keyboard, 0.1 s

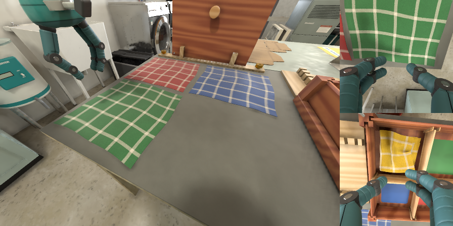R 559 52 96, 0 100 0, -28 0 -96, 31, tips 0 -25 145, 12 23 146, -12 23 146. L -207 123 280, 0 100 0, -40 0 -92, 34, tips 0 26 146, 12 -25 147, -12 -25 146. Base. Head 25 45. Camera 222, 0 71 71, 100 0 0

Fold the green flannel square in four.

R> a16 r1 w1 q4 z4 L> f2 w1
